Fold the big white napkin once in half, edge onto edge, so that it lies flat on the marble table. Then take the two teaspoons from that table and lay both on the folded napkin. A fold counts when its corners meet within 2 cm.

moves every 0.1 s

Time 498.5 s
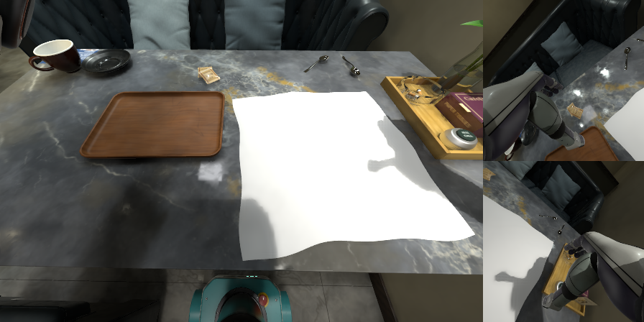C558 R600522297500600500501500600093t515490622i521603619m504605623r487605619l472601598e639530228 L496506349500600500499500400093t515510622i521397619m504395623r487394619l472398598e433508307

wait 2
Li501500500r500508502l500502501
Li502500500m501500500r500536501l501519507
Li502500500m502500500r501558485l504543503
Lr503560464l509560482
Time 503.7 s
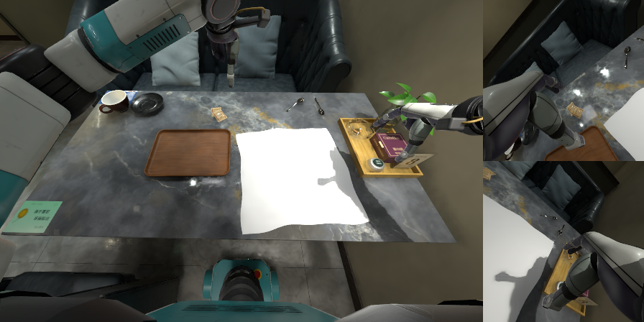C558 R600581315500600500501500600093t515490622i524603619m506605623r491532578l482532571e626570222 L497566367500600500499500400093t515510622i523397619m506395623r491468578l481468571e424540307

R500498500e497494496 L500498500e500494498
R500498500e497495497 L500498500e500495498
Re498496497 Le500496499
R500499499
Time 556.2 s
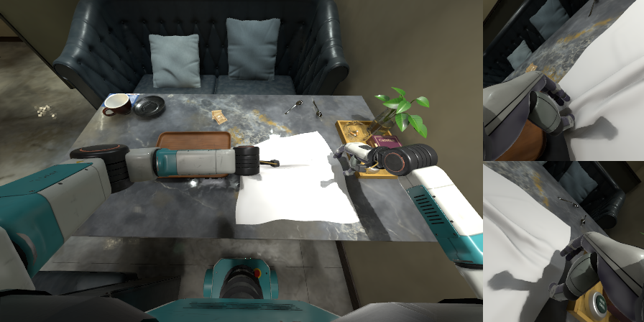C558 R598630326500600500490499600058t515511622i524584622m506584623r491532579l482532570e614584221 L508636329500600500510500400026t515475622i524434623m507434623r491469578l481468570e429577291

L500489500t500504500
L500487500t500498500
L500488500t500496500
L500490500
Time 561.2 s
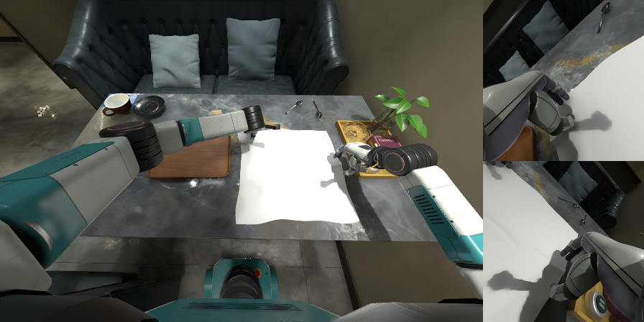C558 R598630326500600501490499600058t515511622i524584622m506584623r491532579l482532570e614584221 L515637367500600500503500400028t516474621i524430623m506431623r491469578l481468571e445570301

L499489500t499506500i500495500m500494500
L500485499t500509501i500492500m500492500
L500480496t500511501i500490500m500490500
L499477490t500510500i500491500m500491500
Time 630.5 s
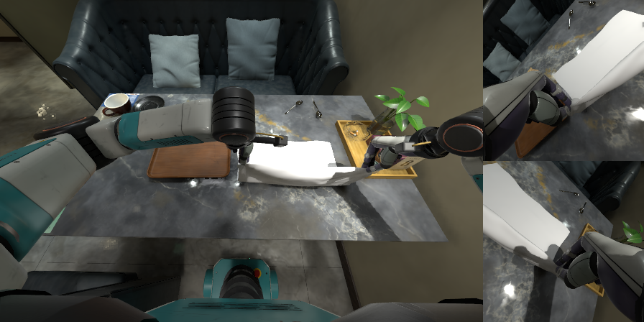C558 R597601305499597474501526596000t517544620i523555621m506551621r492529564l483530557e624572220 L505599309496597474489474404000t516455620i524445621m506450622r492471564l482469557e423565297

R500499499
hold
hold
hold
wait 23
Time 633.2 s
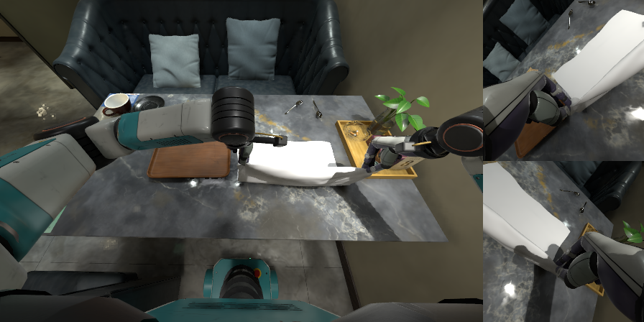C558 R597601305500596473501527596000t517544620i523555621m506551621r492529564l483530557e624572220 L505599309496597474489474404000t516455620i524445621m506450622r492471564l482469557e423565297

hold
hold
hold
hold
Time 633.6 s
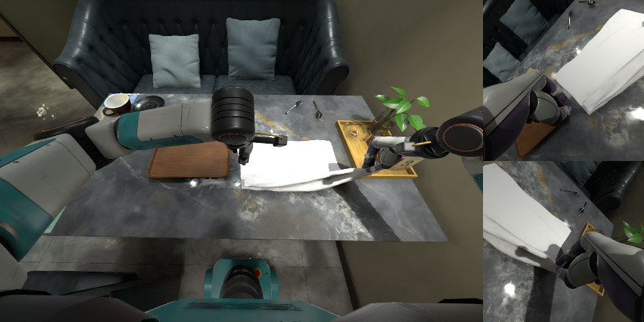C558 R597601305500596473501527596000t517544620i523555621m506551621r492529564l483530557e624572220 L505599309496597474489474404000t516454620i524446621m506450622r492471564l482469557e423565297

Lt499503502i500492502m500499501r499498514l500498514
Lt499502502i500495502
hold
Ll500499504
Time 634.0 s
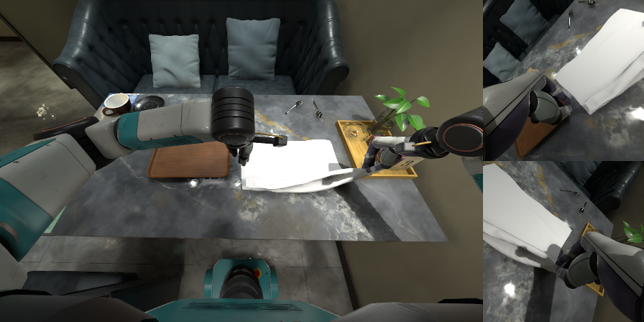C558 R597601305500596473501527596000t517544620i523555621m506551621r492529564l483530557e624572220 L505599309496597474489474404000t516456622i524441622m506449623r491469578l482468570e423565297

Li500503499
Li500504499
hold
Li500498501
Li500499500
Li500503499
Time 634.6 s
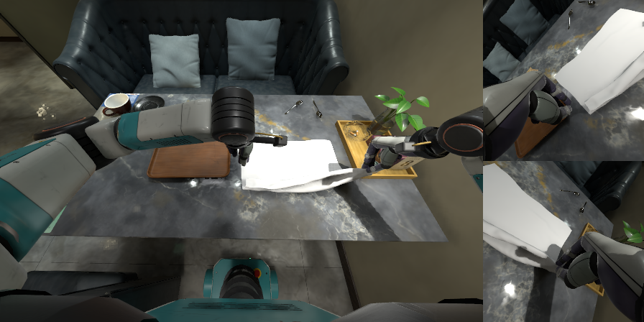C558 R597601305500596473501527596000t517544620i523555621m506551621r492529564l483530557e624572220 L505599309496597474489474404000t516456622i524443622m506449623r491469579l482468570e423565297

Li500503499
Li500497501
hold
Li500498501
Li500503499
Lt499502500i500505499m500498500
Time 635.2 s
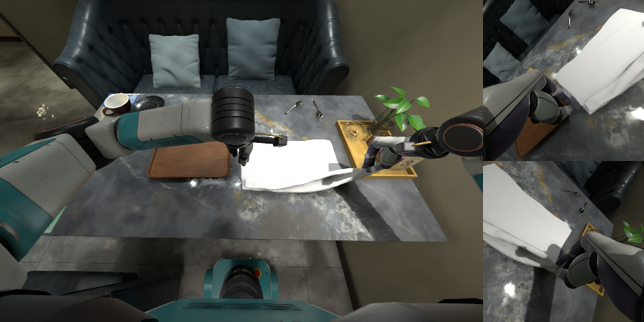C558 R597601305500596473501527596000t517544620i523555621m506551621r492529564l483530557e624572220 L505599309496597474489474404000t516456622i524442622m506449623r491469579l482468570e423565297

R500504500501500500500 L500500501t499507500i499500500m500494500
R500510502502500500500 L500501504501500500500t499510500i500495501m500491500
R500518504503500500500 L500502509502499500500t499511500i500491502m500489500
R501525506503500500500 L500503512502499500500t500511500i500490501m500489500
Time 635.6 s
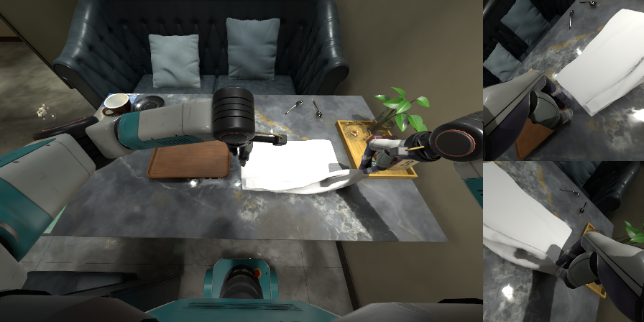C558 R597606306500597476501524597000t517544620i523555621m506551621r492529564l483530557e622574218 L505600311496597475490475404010t515465622i524439623m506440623r491469579l482468570e423565297

R501530506504500500500 L500504515503499500500t500511500i500489500m500489500
R500533507504500500500 L500506519503499500500t500512500i500489500m500489500
R500533508504500500500 L500507522503499499500t500510500i500490500m500490500
R501530507504500500500 L500506522503499499500t500507500i500494499e499496502
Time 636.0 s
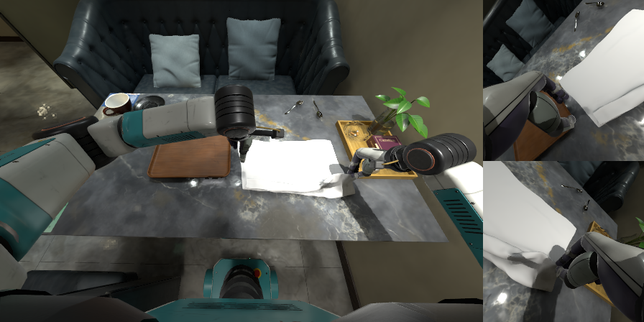C558 R597620310499598481501519598000t517544620i523555621m506551621r492529564l483530557e618579216 L506603320497598479491479403038t515478622i524426624m506426623r491469579l482468570e423565297

R500524505504500500500 L500506522503499500500
R500517504503500499500 L500506522503499500500
R500509502502500499500t499505498i499497499m500500499r499500500l500500502 L500505515
Rt499492501i500507501m501511501r499500503 L499502506
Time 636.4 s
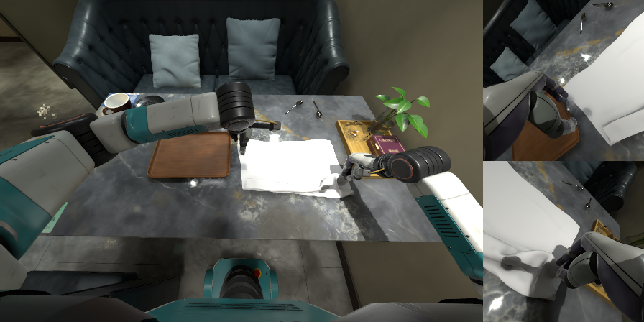C558 R597628312500599485501515599000t517544620i523555621m506552621r492529564l483530557e615583215 L505605329497598482492482402044t515482622i524423623m506423623r491469579l482468570e423564298

Rt498478502i502518502m501521502r499501511l500501508
Rt498475502i500517501m500523501r500501508l500502512
Rt499482501i500515500m500515500
Ri499507499r500501503
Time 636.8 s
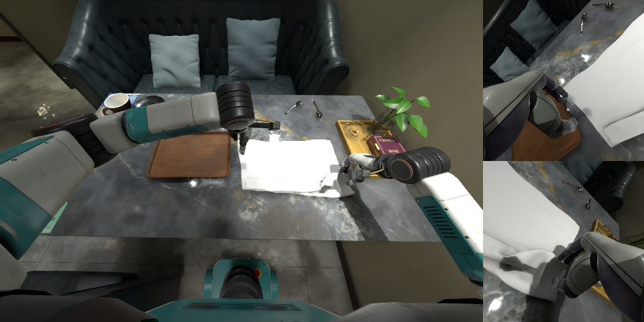C558 R597628312500599485501515599039t515521622i524574623m506575623r492530574l482532567e615583214 L505605329498598482492482402044t515482622i524423623m506423623r491469579l482468570e423564298

Rr500501503l500501503
Ri500501500
hold
Rl500500501
R500497500 L500501502501500500500
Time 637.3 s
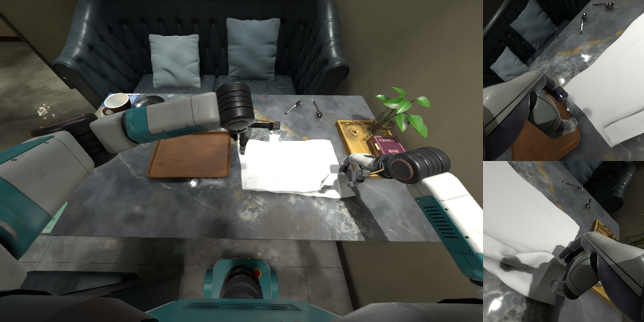C558 R597628311500599485501515599044t515518622i524577623m506577623r492531578l482532570e615583214 L505605329498598482492482402044t515482622i524423623m506423623r491469579l482468570e423564298

R500491500 L500502506502499500500
R500483501501500500500 L500505511502499500500
R500475502 L500507515503499500500
R499473512502500500500 L500509519503499500500
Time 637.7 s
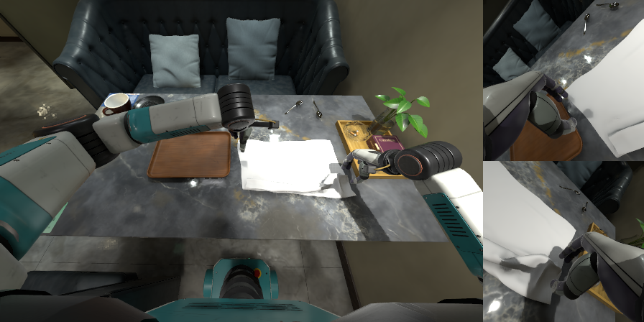C558 R597621312500599486501514599044t515518622i524577623m506577623r492531578l482532570e617581215 L505608334498599486494486401044t515482622i524423623m506423623r491469579l482468570e424564298

R499476527503500500500 L500511524503499499500
R500486540503500500500 L500513527503499499500
R500498548503500500500 L500514527504499500500
R499504551503500500500e487511544 L500517524504499500500e506501501
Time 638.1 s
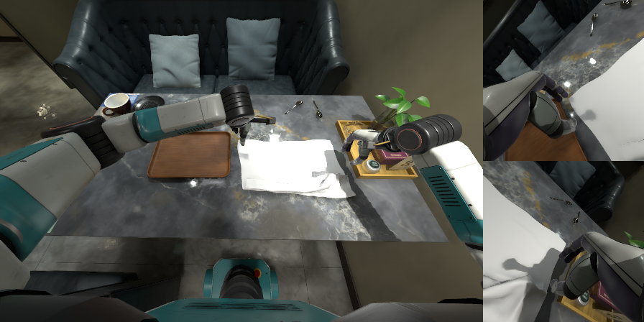C558 R597615328500600490501510600044t515518622i524577623m506577623r492531578l482532570e617581231 L505613345498599490495490401044t515482622i524423623m506423623r491469579l482468570e426565298

R499506551503500500500 L500520521504499499500
R499511548504500500500 L500523516503498499500
R499518542504500500500 L499526510503498500500
R499524530504500500500 L500523506504499500500
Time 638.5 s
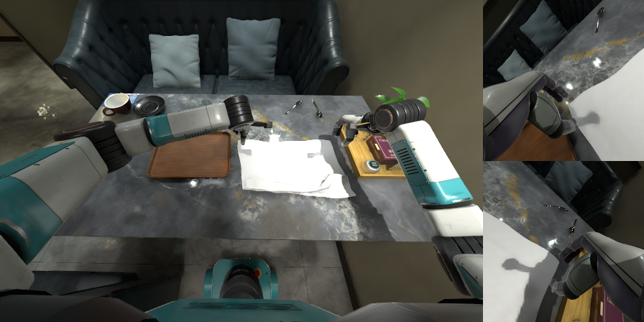C558 R597620349500600494501506600044t515518622i524577623m506577623r492531578l482532570e610585248 L505624353499600494497494400044t515482622i524423623m506423623r491469579l482468570e429568297

R499528516504500500500 L500520502504499500500
R499525505504500500500 L500514500503499500500
R500518499 L500510498503499500500
R500511498 L499505499
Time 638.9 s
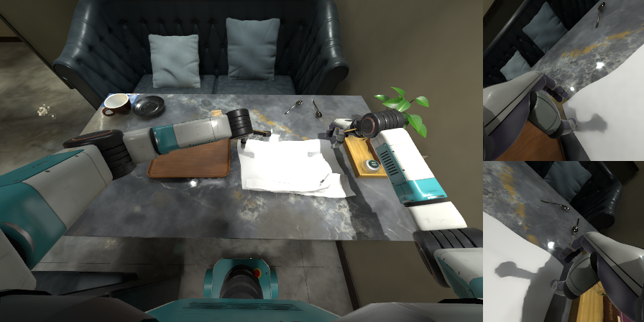C558 R597630354500600499501501600044t515518622i524577623m506577623r492531578l482532570e606588249 L506631354499600499499499400044t515482622i524423623m506423623r491469579l482468570e430572295

R499505499501500500500 L499503500
R499501500 L499500500
hold
hold
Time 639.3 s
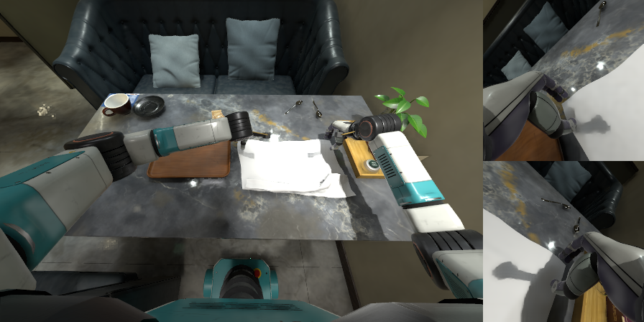C558 R596632354500600499501501600044t515518622i524577623m506577623r492531578l482532570e605589248 L505631353499600500499500400044t515482622i524423623m506423623r491469579l482468570e430573295

R499502500 L500502499
R500506500 L500506498500500499500
R500509500 L501509497e500502499
R499510500 L500510498
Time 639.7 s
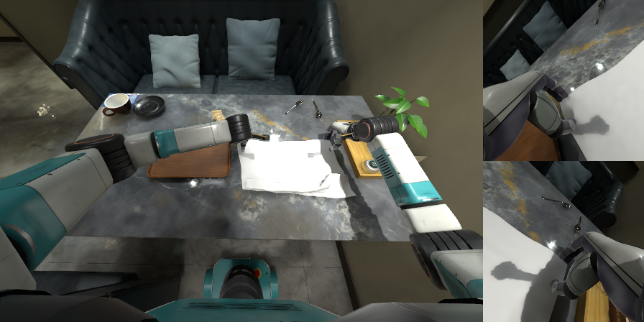C558 R596634354500600499501501600044t515518622i524577623m506577623r492531578l482532570e605589248 L505634353500600499499499400044t515482622i524423623m506423623r491469579l482468570e430573294

R499508500501500499500 L500508500
R500504500 L500505499
R500502500 L500502499
hold
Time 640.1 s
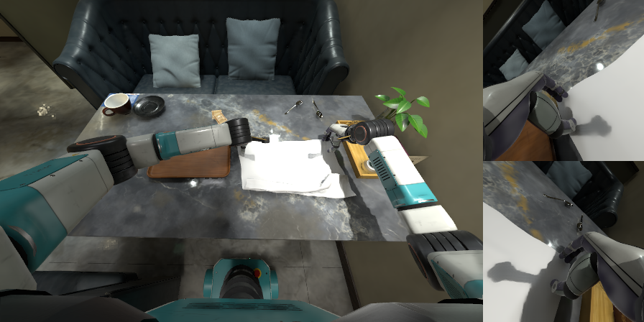C558 R596636354500600500501500600044t515518622i524577623m506577623r492531578l482532570e604590248 L505636352500600500499500400044t515482622i524423623m506423623r491469579l482468570e430574294

L500500500
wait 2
R500501499 L500500500
R500502499 L500502500
Rt501500500 L500503500
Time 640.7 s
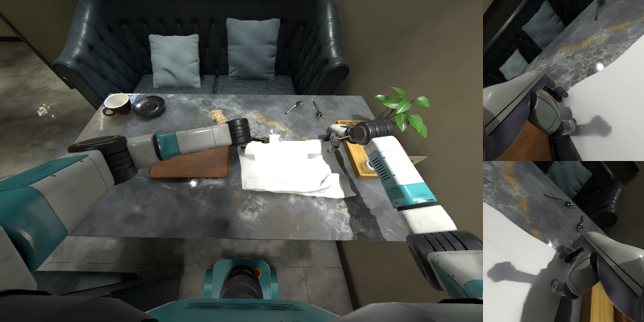C558 R596636354501600500501500600044t515518622i524577623m506577623r492531578l482532570e604590248 L506637353500600500499500400044t515482622i524423623m506423623r491469579l482468570e430574294

R500503500 L500503499500500499500t500499500
Rt500503500i500496500m500497500 L500504499t500495500i500504500m500504500
R500504499t500507500i500493500m500493500 L500504499500500500500t501491500i500507500m501507500
R500504499t500511500i500490500m500490500 Lt501488500i500510500m501510500
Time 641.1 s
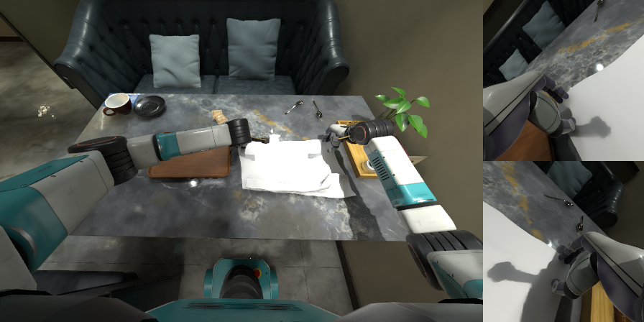C558 R596637354501600500501500600037t514520622i524572623m506572623r492531578l482532570e604590249 L506637353501600500499500400035t515478622i524428623m506428623r491469579l482468570e430574294

Rt501511500i500489500m500489500 L499504500t500489500i500511500m500511500
Rt501510500i500489499m500489500 Lt500489500i500511499m500511500
Rt501510500i500495499m500496500 L499505500t500490500i500505500m500505500
Rt500503500i500498500m500498500 Lt501495500i500503500m500504500
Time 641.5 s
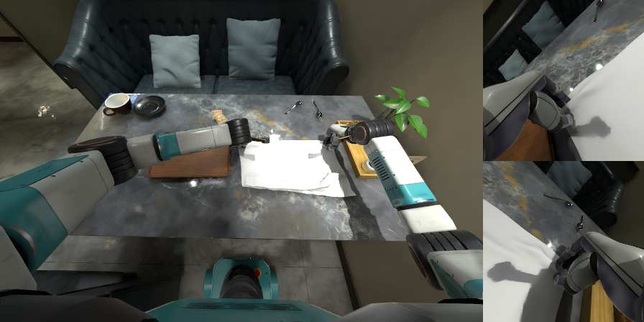C558 R596636354501600500501500600015t515531622i524561622m506562623r492531578l482532570e604590249 L506637353501600500498500400016t514470623i524439623m507439623r491469579l482468570e430574294

Rt502517493i499491498m499491496r500499498l501500499 L499505501t501494499
Rt505532483i497481494m499481491r500499496l502499496 Lt502487495i499504499m499506498r500500498l501500500
Rt507540474i496476490m498477487 L498505500t505468486i498514496m499515493r500501496l501500497
R500503500t505532479i496479491m498481490r500499496l502499496 Lt507460476i496520492m499520489l502501496
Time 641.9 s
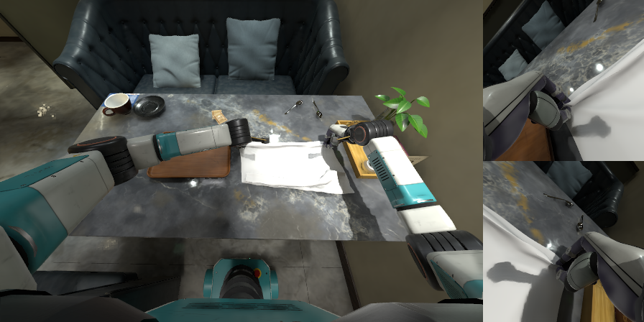C558 R596637354500600500501500600000t517542618i523555621m507554620r492530575l483531566e604590248 L506637353501600500499500400000t516458619i523443622m506445621r491469577l482468568e430574294

R500504499t504528483i497481492m497484492r500499496l501499496 L499502499t505470482m499517491r500501496l502501496
Rt503523488i497484493m498487494r500499496l501499496 L499503499t504477488i499514495m499513494r500501496l502501496
Rt502517493i499487495m499490496r500499496l501500496 L499504500t504481490i504512496m500511495r500501496l501501496
Rt501510497i501490497m499493498r500499496l501500496 Lt503484493i504511497m501509496r500501496l501501496
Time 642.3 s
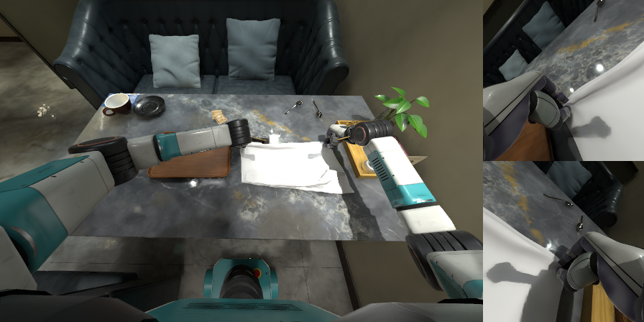C558 R596637354501600501501499600000t517542618i522556621m507554621r492529570l484530561e604590248 L506637353501600500499500400000t517457619i522442622m504446621r491471573l484470563e431575294

R500505499t500506499i502493498m498496499r500499496 Lt501489496i501508498m502506498r500501496l501501496
Rt499503499i499494498m499496499r500499496l500500497 L499504499t499494498i500506499m502504499r500501496
Rt499502500i500496499m500498500r500500496 Lt498496499i499505499m501503499r500501496l500500498
Rt499500500i500497499l500501500 Lt498498500i500503499m501502500r500501496l500499499
Rt499499501i500498500m500500501r499501499l500501503 L500505499t498499500i500502499m500501500r500500497
Rt499499501r499501502l500501505 Lt498500501i500501500r500499498l500499502
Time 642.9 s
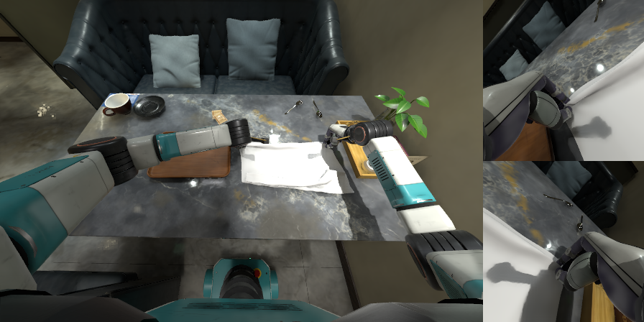C558 R596637355501600501501499600000t517540620i524554621m506553622r492529566l483531558e604590248 L506637353501600501499501400000t518459620i523443622m506446622r492472567l484470558e430575294

Rt499498502i499499500r499501504l500500506 Lt498501501m500500501r500498500l500499504
Rm500501501r500501504l500500506 Lt498501501m500499501r500499502l500499506
Rr500501503l500500505 Lr500499503l500499506
Rt499502499i500497499m500499499r500500502 Lt498496499i500502500m500501500r500500503
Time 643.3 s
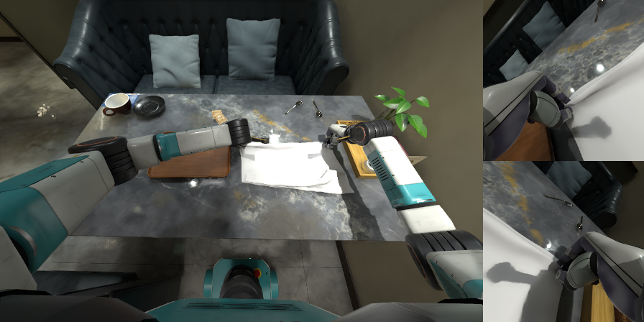C558 R596637355501600501501499600000t517540621i523555621m506553622r492530572l482531564e604590249 L506637353501600501499501400000t517460621i523443622m506447622r492470571l483469562e431575294

Rt500507497i499495498m500496498r500500498l501500500 Lt499492497i499505499m500504499r500500498l500500501
Rt500509496i499493498m500495498r500499496l501500497 Lt499489496i499506498m500505498r500501496l501500497
Rl502500496
Rr500499496l501500496 Lr500501496l501500496
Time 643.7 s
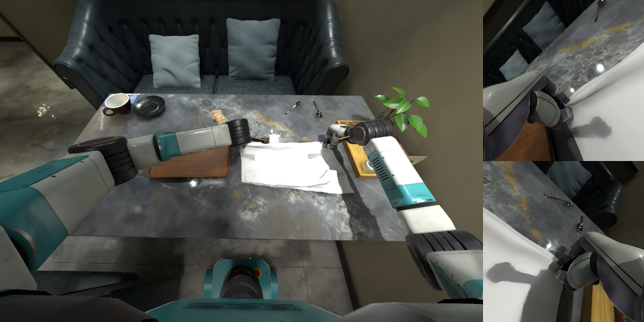C558 R596637355501600501501499600000t517540620i524554621m506552622r492529570l483531562e604590248 L506637353501600501499501400000t517459621i523443622m506447622r492471569l483469561e431575294

Rt500510497r500499496l501500497 Lr500501496
R500503499m499495498r500499496l500500497 L500503498r500500496l500500498
R499499498r500500496 L501499498r500500496
R499495499i498494498 L501495499l500500499
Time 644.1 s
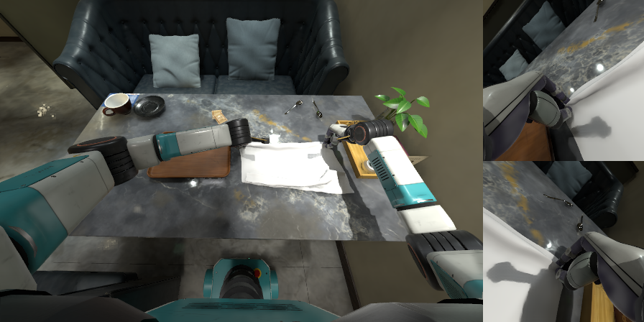C558 R596636354501600500501500600000t516540621i524553621m506552622r492528566l483531558e604590248 L506637353500600500499500400000t517459621i523443622m506446622r492471566l483469558e430575294

R500491499t500510496i498494498m500494498r500500497l501500499 L500490500r500500497
R500487500 L499486500
R500484500 L500484500
R500487500t500511496i499494498 L500488500
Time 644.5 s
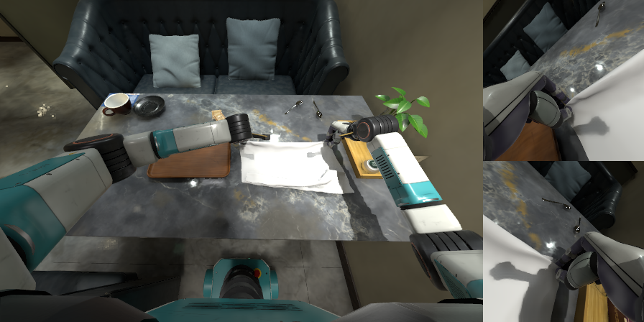C558 R596631354501600500501500600000t516540621i523553621m506551622r492528564l483531556e605589248 L506631353500600500499500400000t517459621i523443622m507446622r492472564l483469557e429573294

L500494500
hold
Ri498493498m499493497
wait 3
R500498500 L500499499
